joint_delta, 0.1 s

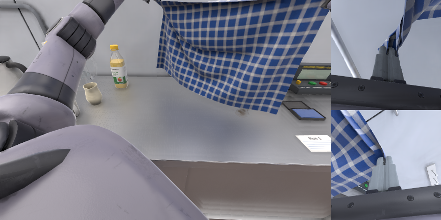R joints 113 -12 -93 33 -120 24 -24, 704 115 446, 88 48 -3, 17 -27 95, 3. L joints 115 58 -80 51 -134 55 -87, 608 665 443, 78 57 -26, -44 21 -87, 3. Torso joints 384. Head 47 38. Camera 117 63 422, 54 58 -61, 73 -68 0

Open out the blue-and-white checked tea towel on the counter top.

R500500500500498500502502 L500500500500500500500503
